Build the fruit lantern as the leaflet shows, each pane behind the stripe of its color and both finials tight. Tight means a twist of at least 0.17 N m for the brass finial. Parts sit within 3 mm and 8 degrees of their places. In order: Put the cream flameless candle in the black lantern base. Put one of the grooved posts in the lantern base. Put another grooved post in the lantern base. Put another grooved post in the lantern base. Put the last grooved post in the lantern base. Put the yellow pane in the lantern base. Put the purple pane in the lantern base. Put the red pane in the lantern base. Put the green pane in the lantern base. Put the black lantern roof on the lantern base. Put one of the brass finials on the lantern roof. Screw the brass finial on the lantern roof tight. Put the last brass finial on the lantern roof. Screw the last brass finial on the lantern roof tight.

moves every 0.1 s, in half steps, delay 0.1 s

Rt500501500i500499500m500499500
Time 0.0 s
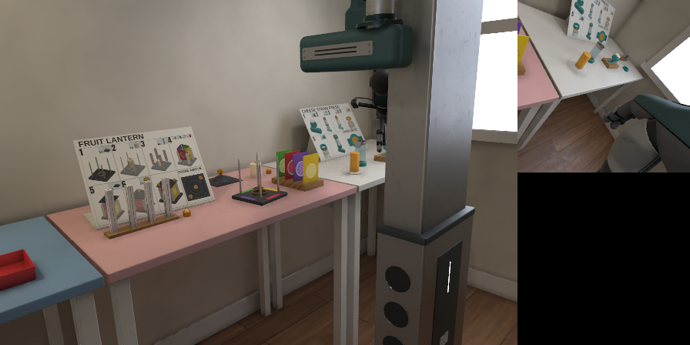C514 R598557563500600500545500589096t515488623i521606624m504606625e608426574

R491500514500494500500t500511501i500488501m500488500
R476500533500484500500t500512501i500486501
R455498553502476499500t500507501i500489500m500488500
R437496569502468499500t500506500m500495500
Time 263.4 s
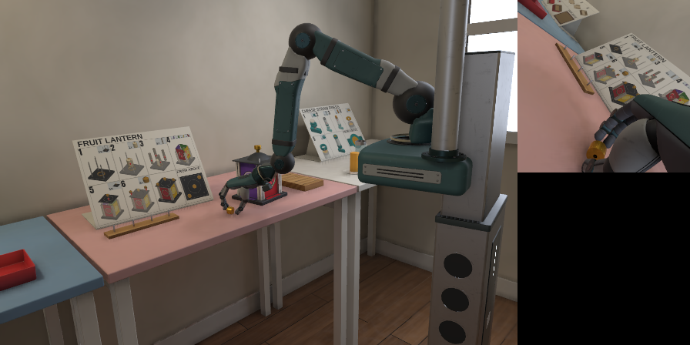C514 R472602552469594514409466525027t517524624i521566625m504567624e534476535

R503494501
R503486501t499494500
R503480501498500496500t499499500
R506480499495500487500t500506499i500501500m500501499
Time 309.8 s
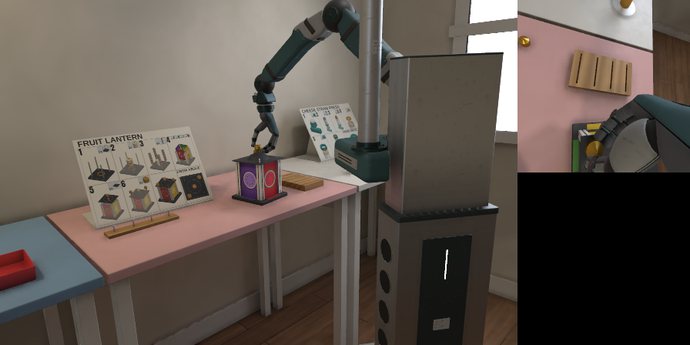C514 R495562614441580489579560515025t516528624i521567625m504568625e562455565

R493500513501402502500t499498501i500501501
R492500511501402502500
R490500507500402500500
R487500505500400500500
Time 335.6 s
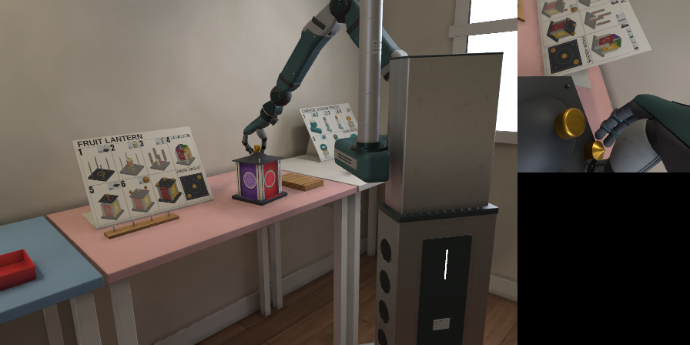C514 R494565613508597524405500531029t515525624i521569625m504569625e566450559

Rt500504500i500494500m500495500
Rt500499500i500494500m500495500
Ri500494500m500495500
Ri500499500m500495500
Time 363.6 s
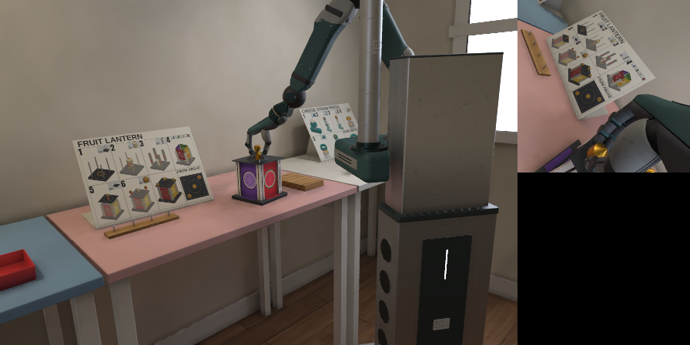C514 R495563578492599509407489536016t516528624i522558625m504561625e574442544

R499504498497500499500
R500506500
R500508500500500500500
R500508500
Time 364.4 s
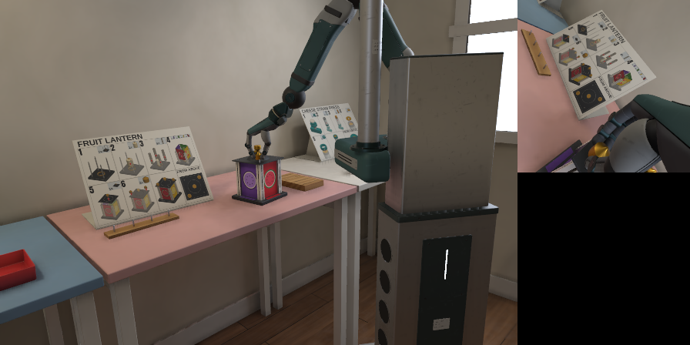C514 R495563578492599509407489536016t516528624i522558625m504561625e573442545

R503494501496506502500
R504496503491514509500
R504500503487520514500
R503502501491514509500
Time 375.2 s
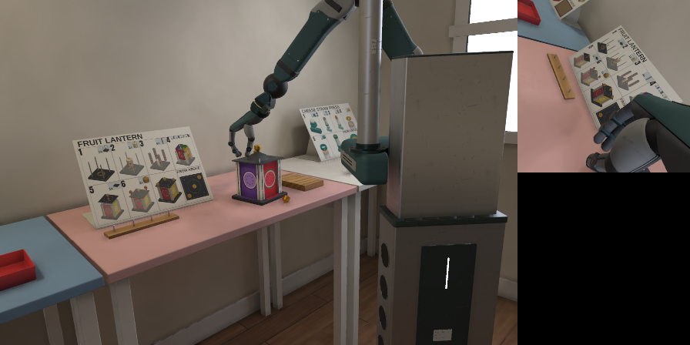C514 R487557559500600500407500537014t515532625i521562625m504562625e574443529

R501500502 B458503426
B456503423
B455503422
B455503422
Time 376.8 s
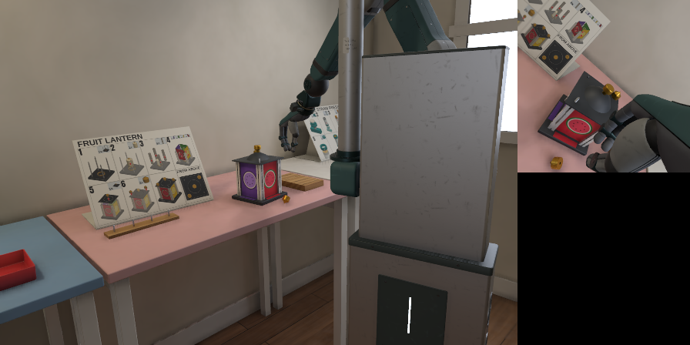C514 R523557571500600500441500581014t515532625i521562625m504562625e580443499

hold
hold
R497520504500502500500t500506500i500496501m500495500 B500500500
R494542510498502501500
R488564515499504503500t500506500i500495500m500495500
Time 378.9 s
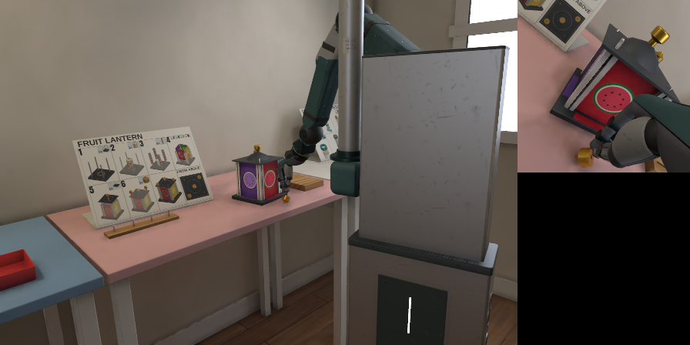C514 R519595577496600498446500584000t513547623i521551625m504550624e564465522

hold
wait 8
R500504500503494496500
R500506500505488493500t504517492i499487494m501496498
R500508500504490495500t503504498i500496498m500501500
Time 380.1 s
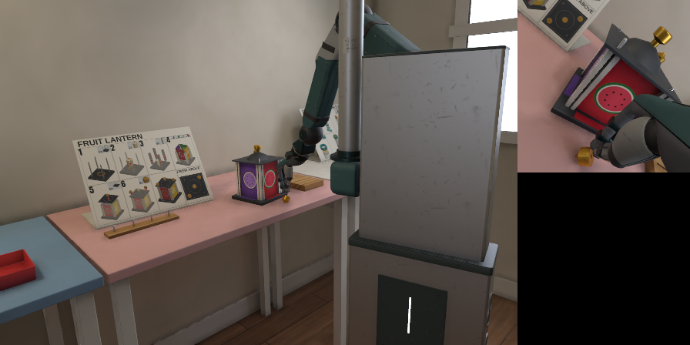C514 R519595577498600499444500583000t513547623i521551625m504550624e564465522

R500508500t502492501i500506501m500506501
R502508499t502490501i500507500m500506500
R502508499500500500500t501491501i500504500m500505501
R500508500
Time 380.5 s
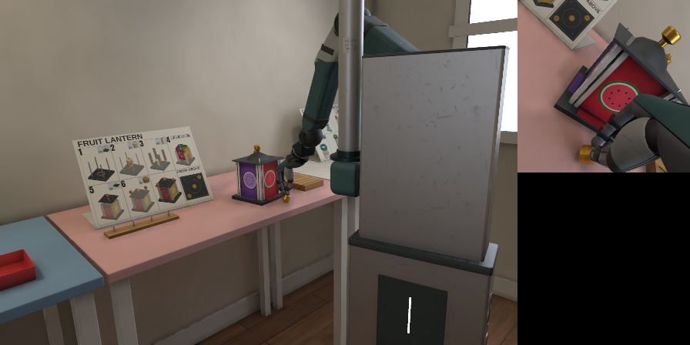C514 R519597577500600500441500581002t515539624i521557626m504556625e563467522

R500506500
hold
hold
hold
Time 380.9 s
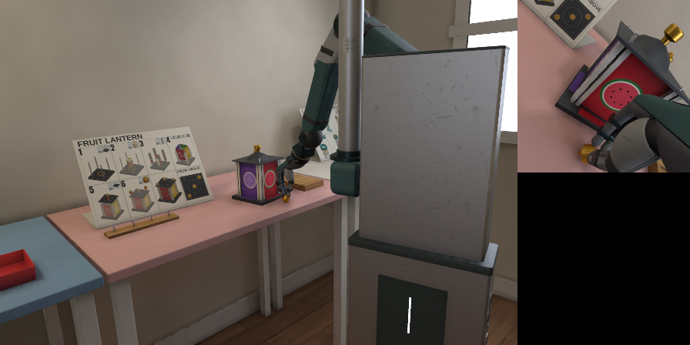C514 R519598577500600500441500581006t515536624i521557626m504557625e563467523

R501502502
hold
R505502504
R507502505500502500500i499501500
R508502507
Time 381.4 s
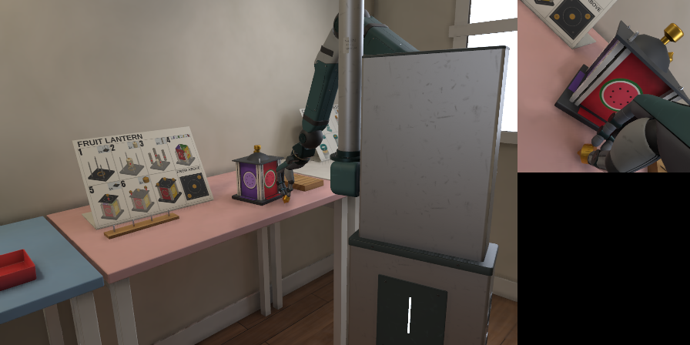C514 R520598578500600500441500581006t515536624i521557626m504557625e563467523

R508502507500502500500
R509504509500502500500t501500501
R507504510500502500500
R506502508500502500500i500500499
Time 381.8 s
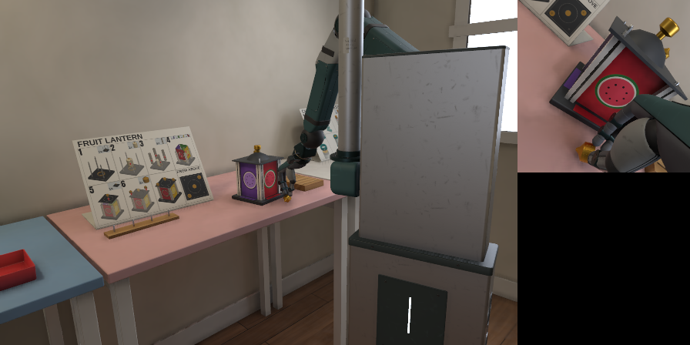C514 R521598579500600500443500582007t515536624i520558626m504557625e564468524

R505502506
R505504506500502500500i501500500
R505504506
Rt499501499
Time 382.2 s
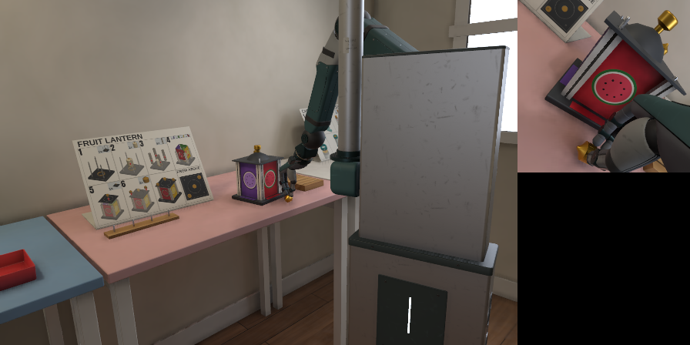C514 R522599580500600500444500583007t516536625i521558625m504557625e564469525

R502502504i500499500
hold
hold
hold
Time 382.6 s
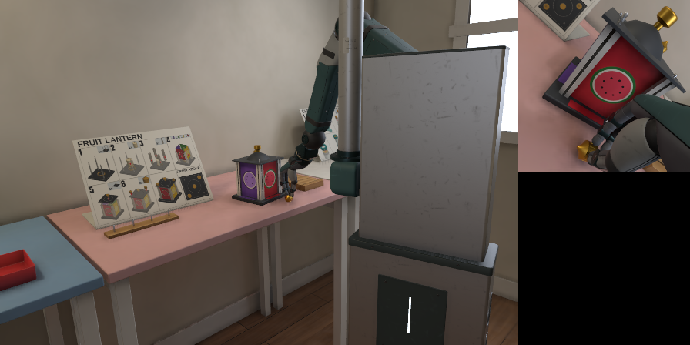C514 R523599581500600500444500583006t515536625i521558625m504557625e564469525

hold
R500502500
hold
R501502502
R505502504500502500500
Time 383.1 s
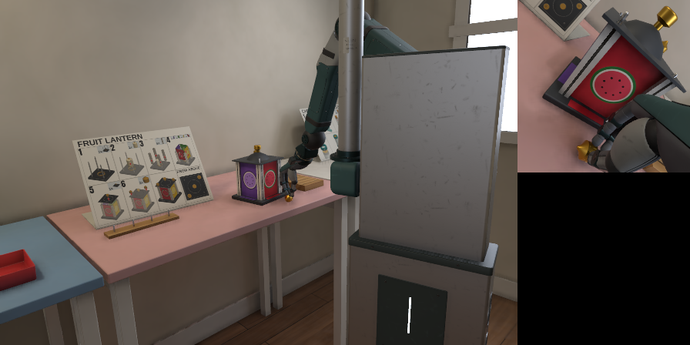C514 R523599581500600500444500583006t515536624i521557625m504557625e564469525

R505500506
R505500506500502500500t500502499
R506502508
R506502508500502500500i499500500
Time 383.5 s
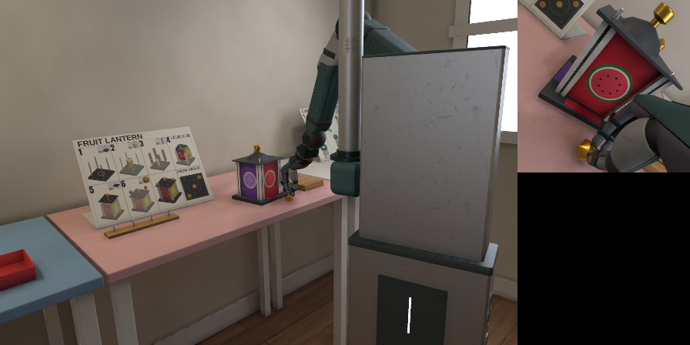C514 R524599582500600500445500584006t515536624i521557625m504557625e565469526

R506502508
R506502508500502500500
R509502509500502500500i500499500
R509502509500502500500
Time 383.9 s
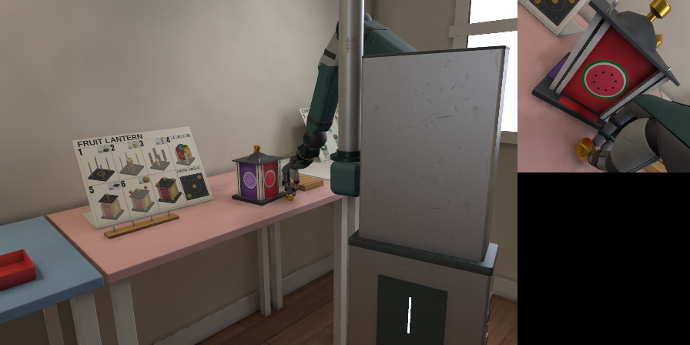C514 R525600584500600500446500584006t515537624i520558625m504557625e566470527

R506504508500502500500t501501500
R505504506t501500501
R505502506500502500500
R505502506i501500500
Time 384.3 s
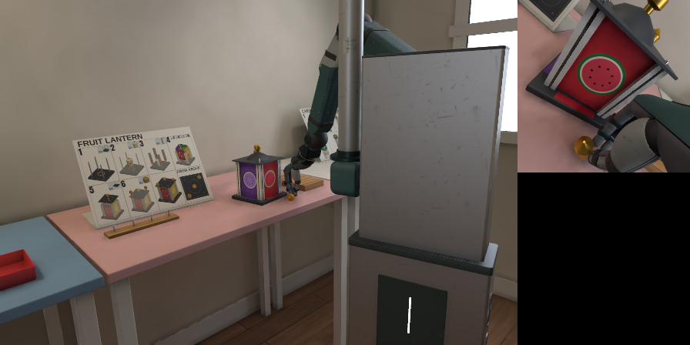C514 R526600585500600500447500585005t515537624i521557626m504557625e566470528

R506500508500502500500t500499500
R507498510500502500500
R508494512500502500500
R508490512500502500500
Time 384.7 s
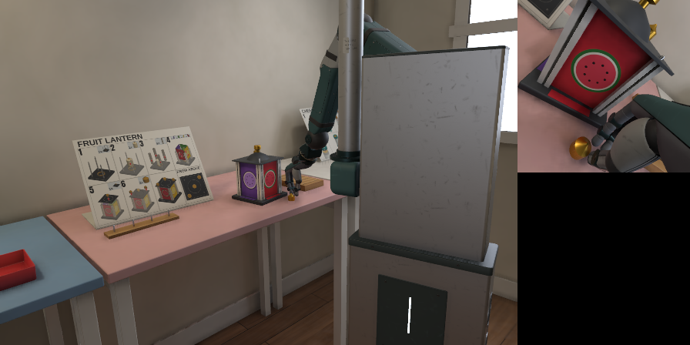C514 R527600587500600500449500586006t515536624i521557626m504557625e567471528

R507484510500502500500
R508480507500502500500
R504476503
R501476497
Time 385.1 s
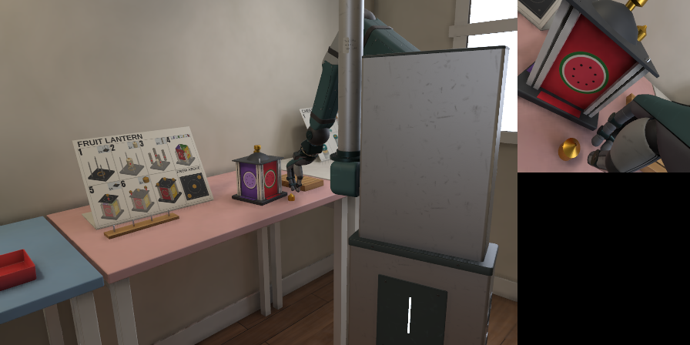C514 R529596589500600500450500587006t515536624i522557626m504557625e569468527

R499484498
hold
hold
hold
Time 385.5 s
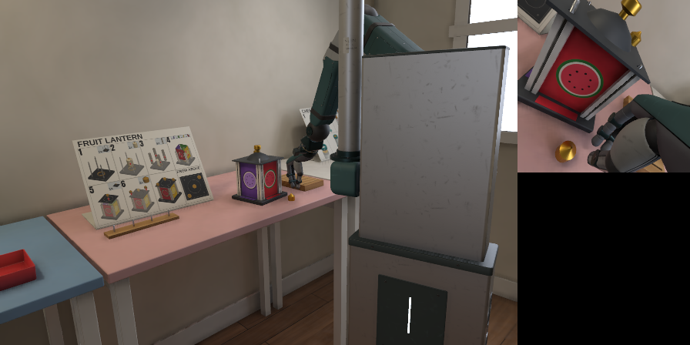C514 R529594589500600500450500587006t515536624i522557626m504557625e569466526

R494498492500498500500t500495500i500506500m500506500
R486496482500496500500t500484500i500516500m500516500
R479498477500494500500
R478506475500494500500t500490500
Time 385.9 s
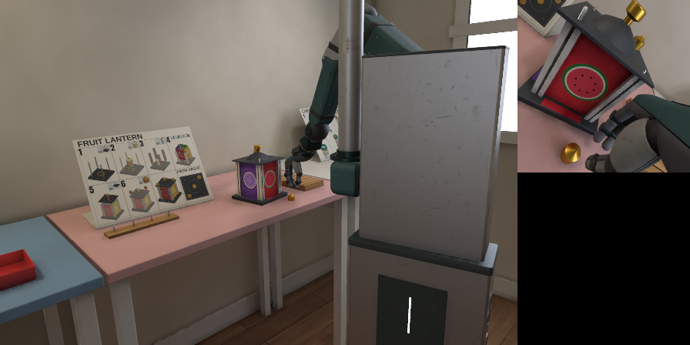C514 R527594587500600500448500586025t515527625i522567626m504567626e569466525

R484522481500496500500
R491532491500498500500
R495532498
R497524499
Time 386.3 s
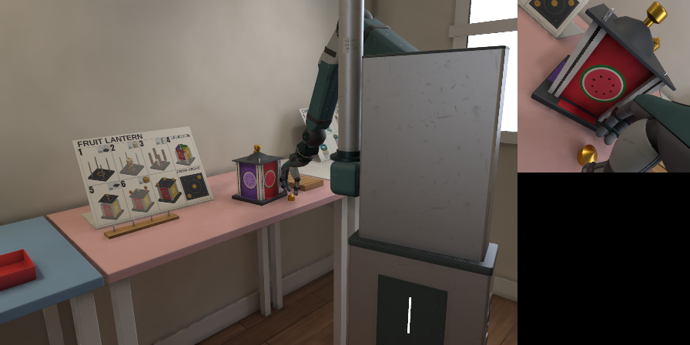C514 R524599584500600500446500584037t515520625i522573626m504573626e566468526

R499518498
R499512498
R500508500
R500506500
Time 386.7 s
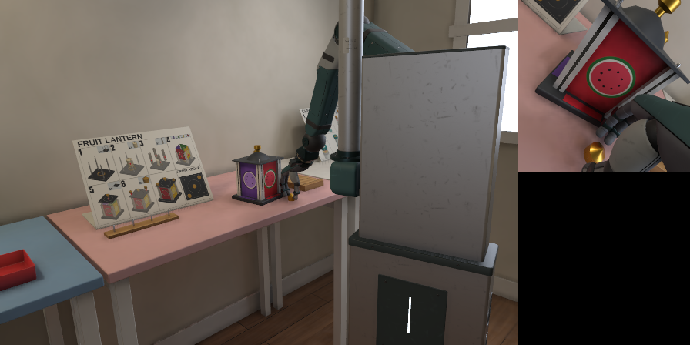C514 R524602584500600500446500584038t515520625i522573626m504573626e564471527

R500504500
hold
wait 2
Rt500507500i500494500m500494500
hold
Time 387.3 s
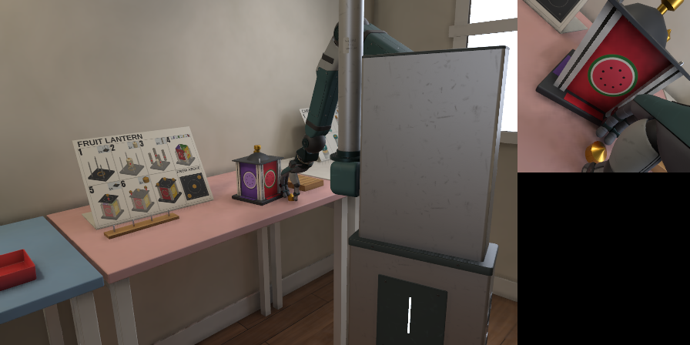C514 R524603584500600500446500584035t515522625i522572626m504572626e564472528

Rt500506500i500494500m500494500
Rt500505500i500494500m500494500
Rt500505500i500494500m500494500
Rt500505500i500494500m500494500
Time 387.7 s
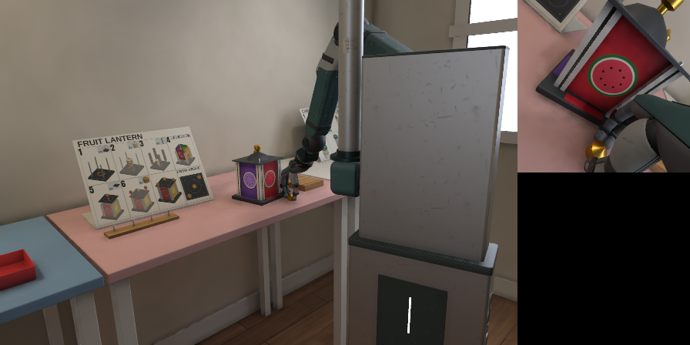C514 R524603584500600500446500584021t515528625i522565626m504565626e564472528

Rt500500499i500499500m500494500
Rt500504499i499497499m500499499
Rt501509497i499495498m500499498
Rt501510498
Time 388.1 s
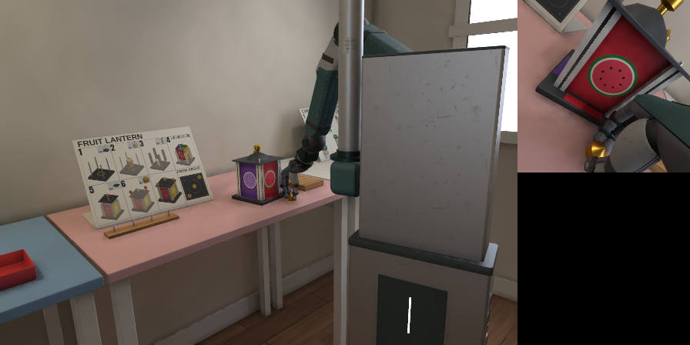C514 R524603584500600500446500584018t515529625i521562626m504562625e564472528

Rt501507498i500496499
Rt500506499
hold
hold
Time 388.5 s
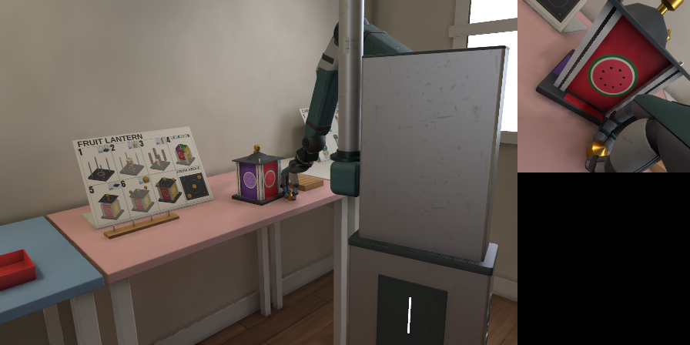C514 R524603584500600500446500584018t515529624i521563626m504563625e564472528

R500498500
R500496500
R500492500
R502484499
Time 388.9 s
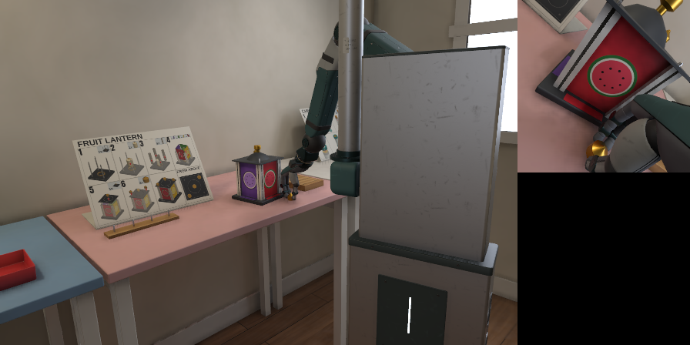C514 R523602584500600500446500584018t515529625i521562626m504563625e564472528

R510458493
R517430485
R517410485
R512400489500502500500t501507498
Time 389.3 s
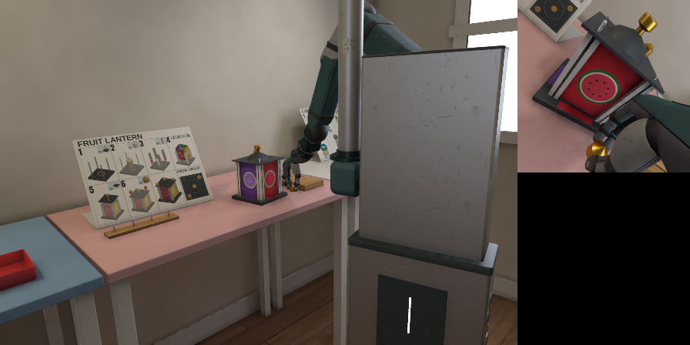C514 R526592582500600500446500584018t515529625i521562626m504563625e567465524

R508398494t501508498i499495498m501497499
R505396497t501509498i499494498
R502394499
R496396497
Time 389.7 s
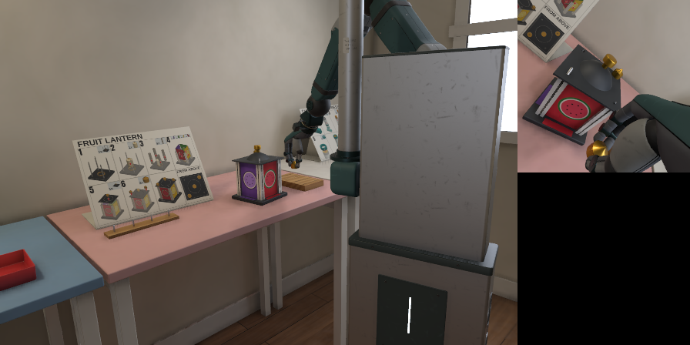C514 R527567581500600500447499585017t515530624i521562625m504563625e577449509

R485402492500496500500
R472412485500492500500
R448446469499486498500
R425480451499480498500
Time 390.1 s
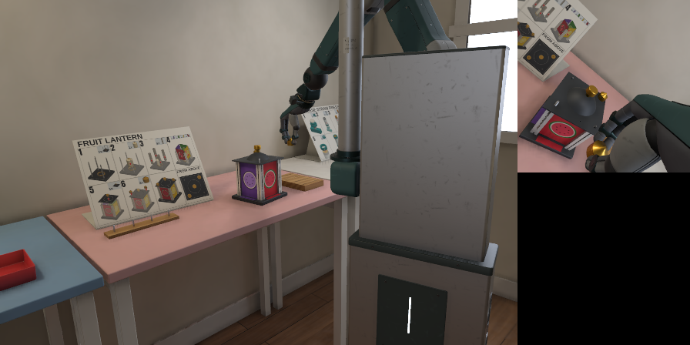C514 R523550578500600501443499582017t515530624i521562625m504563625e581443500

R415496440500478500500
R414500434500478500500
R418500430500478500500
R419502427500478500500
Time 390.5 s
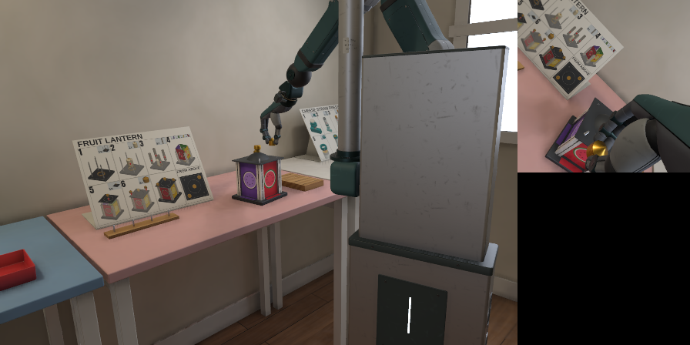C514 R504549564501600501429500571017t515530624i521562625m504563625e576443496

R422504423500478500500
R428502422500478500500
R443500433500482500500
R458500450500486500500
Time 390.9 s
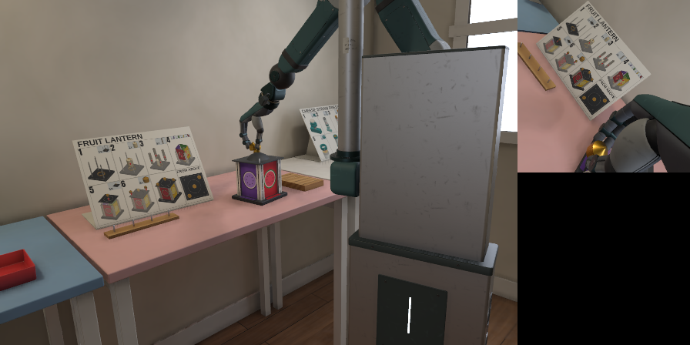C514 R491550551501600501420500560017t515530624i521562625m504563625e572444493

R476502472
hold
hold
hold
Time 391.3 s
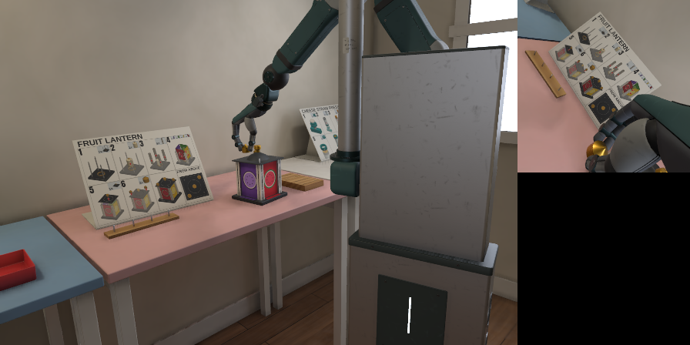C514 R487550546501600501417500556017t515530624i521562625m504563625e569444492

hold
hold
B502500502
B510500506
R502498499 B521500513
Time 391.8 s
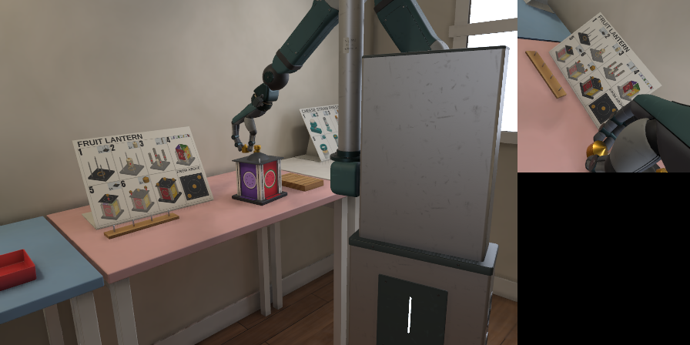C514 R487550546501600501417500556017t515530624i521562625m504563625e570444493

B532501520
B542501526
B550501530
R500500500 B557502535
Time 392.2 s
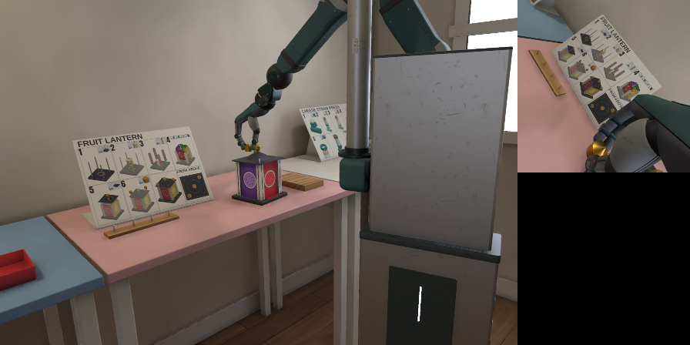C514 R489550551501600501414500551017t515530624i521562625m504563625e575444501

B563502540
B567502540
B568503541
B567503543
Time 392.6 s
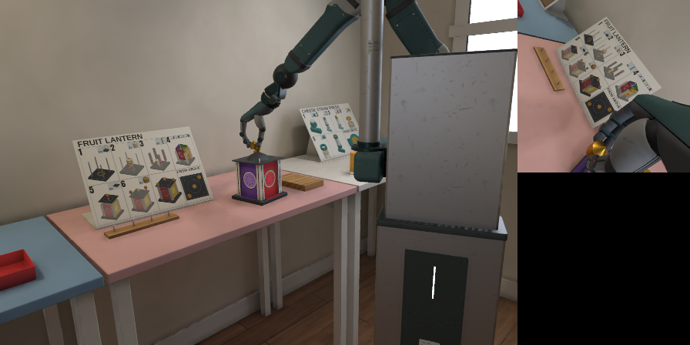C514 R493550562501600501408500540017t515530624i521562625m504563625e583444521

B564503539
B561502536
B555502532
B547501529
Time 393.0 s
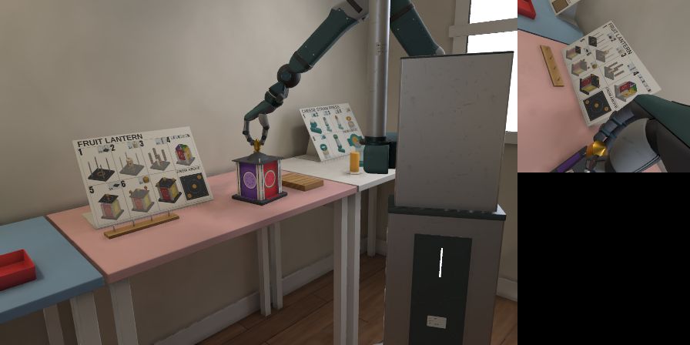C514 R496550572501600501404500529017t515530624i521562625m504563625e590444542

B537501523
B527501517
R500498500 B517501510
hold
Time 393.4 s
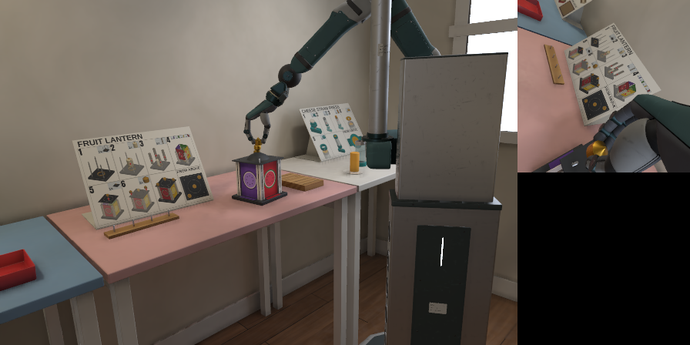C514 R497550578501600501403500523017t515530624i521562625m504563625e593444556

hold
hold
hold
R501500502
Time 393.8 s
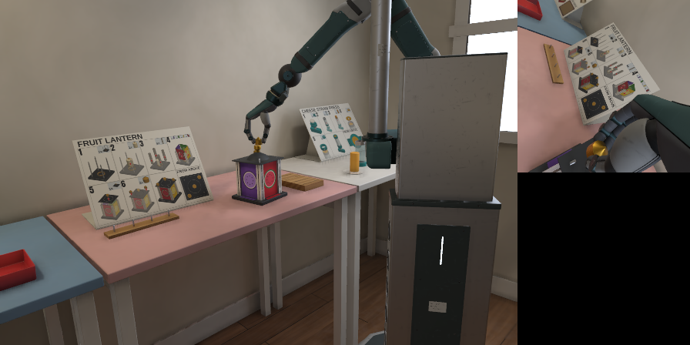C514 R497550578501600501403500523017t515530624i521562625m504563625e593444558

hold
hold
hold
hold
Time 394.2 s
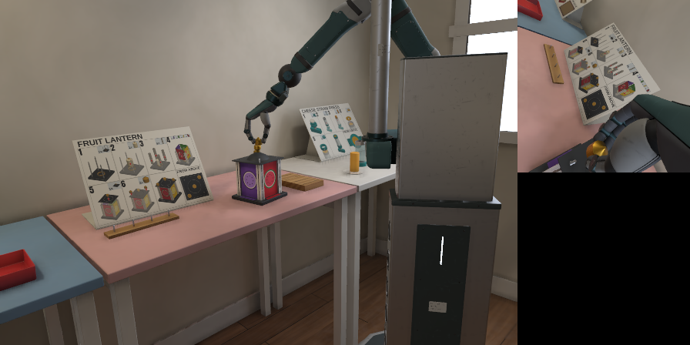C514 R497550578501600501403500523017t515530624i521562625m504563625e593444557

R502520499501498502500
R501540497504496503500
R499550498504496503500
R500546500
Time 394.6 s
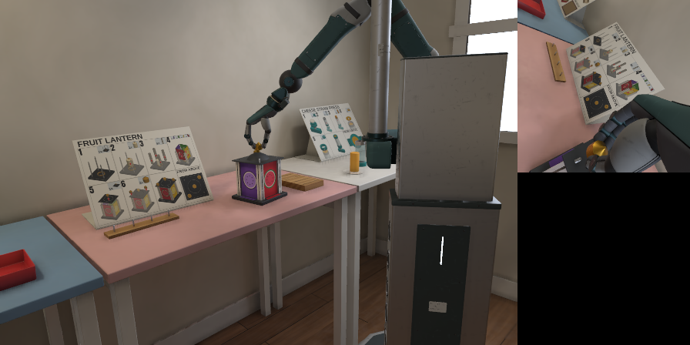C514 R496557578499600503402499521017t515530624i521562625m504563625e590446558

R502532499
R502516499
R500506500
R500504500
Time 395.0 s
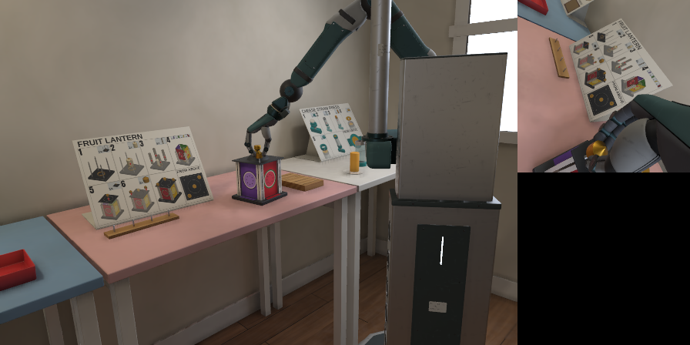C514 R497562578499600503402498521017t515530624i521562625m504563625e587448559

hold
hold
hold
R502500499501498502500
hold
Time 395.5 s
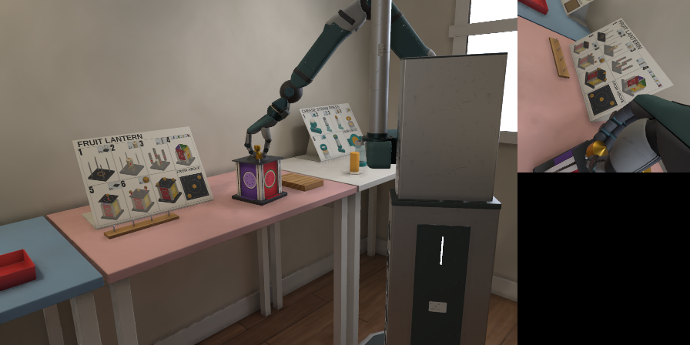C514 R496562578499600503402498520017t515530624i521562625m504563625e587448559

R502502499
R500504500
R500508500
R500508500
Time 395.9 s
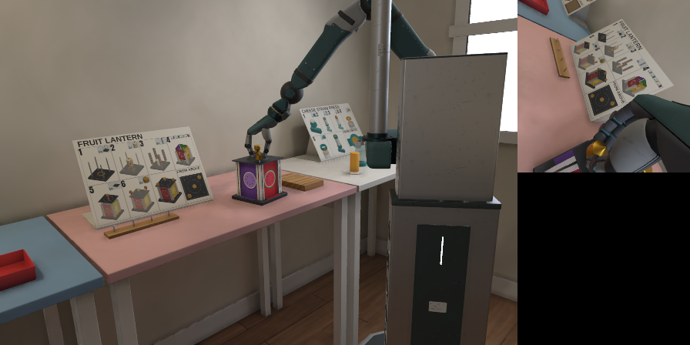C514 R497563578498600504402498520017t515530624i521562625m504563625e587448559

hold
hold
hold
R500506500
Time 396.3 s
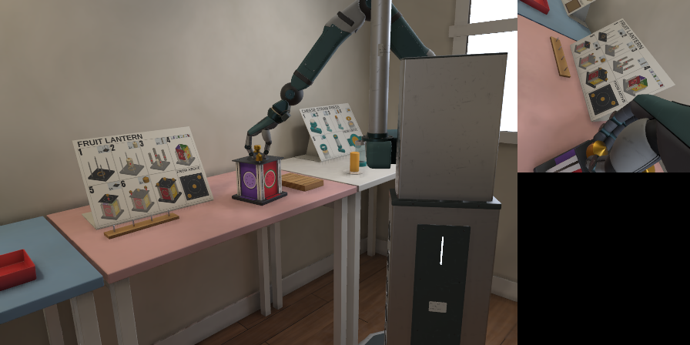C514 R497564578498600504402498520017t515530624i521562625m504563625e586449559

R500512500
hold
hold
hold
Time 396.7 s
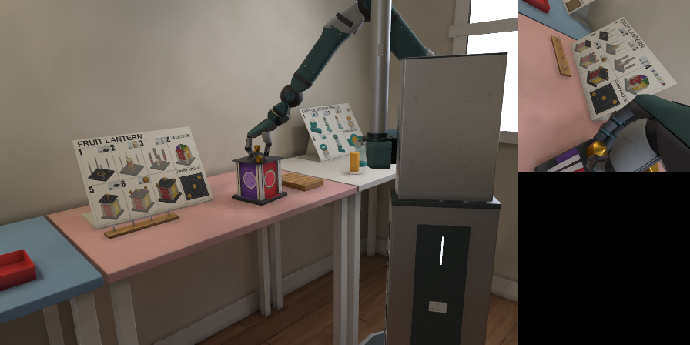C514 R497565578498600504402498520017t515530624i521562625m504563625e585449559

R500502500t501507498i500497499m500498499
Rt500502500i500499500m500499500
Rt500499500i500501500m500501500
Rt500497500i500503500m500503500
Rt500495500i500505500m500505500
Rt500492500i500509500m500508500
Rt500495500i500506500m500506500
